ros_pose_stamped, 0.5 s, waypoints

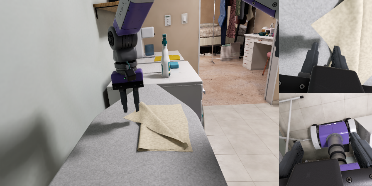R 428 33 1072, 0 0 -100, 0 -100 0, 94. L 413 524 933, -1 0 -100, 11 -99 0, 28. Camera -125 418 1185, 93 13 -35, 10 -99 -10
right_pose: {position: {x: 0.4280, y: 0.0325, z: 1.0723}, orientation: {x: -1.000, y: 0.000, z: -0.001, w: 0.000}}
right_gripper: {position: 0.0940}
left_pose: {position: {x: 0.4130, y: 0.5237, z: 0.9327}, orientation: {x: 0.999, y: 0.053, z: -0.004, w: 0.002}}
left_gripper: {position: 0.0280}

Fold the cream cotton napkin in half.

right_pose: {position: {x: 0.4283, y: 0.0326, z: 1.0722}, orientation: {x: -1.000, y: 0.000, z: 0.000, w: 0.000}}
left_pose: {position: {x: 0.4428, y: 0.5516, z: 0.9171}, orientation: {x: 0.998, y: 0.062, z: -0.001, w: -0.003}}
